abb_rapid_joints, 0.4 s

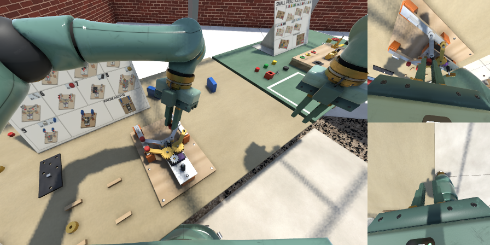R joints 131 72 -108 120 -116 116 -122, 423 -340 151, 0 0 -100, -76 -65 0, 19. L joints 113 9 -98 89 158 -123 87, 430 30 117, -28 21 -94, -57 -82 -1, 15. Torso joints 243. Base. Camera 183 -2 430, 62 -1 -78, -2 -100 0
T_ROB_R: MoveAbsJ [131.1,72.2,-107.9,120.0,-116.1,115.6,-122.0], vmax, fine, tool0;
T_ROB_R: g_MoveTo 18.9;
T_ROB_L: MoveAbsJ [113.3,9.0,-98.4,88.7,157.7,-122.9,86.8], vmax, fine, tool0;
T_ROB_L: g_MoveTo 14.6;
Set_torso [242.9];
Set_base [0.0,0.0,0.0];

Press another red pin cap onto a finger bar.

T_ROB_R: MoveAbsJ [131.1,72.2,-107.8,120.0,-116.0,115.6,-122.0], vmax, fine, tool0;
T_ROB_L: MoveAbsJ [110.8,2.6,-98.7,80.3,155.4,-119.9,87.4], vmax, fine, tool0;
T_ROB_L: g_MoveTo 6.9;
Set_base [0.0,0.2,0.0];
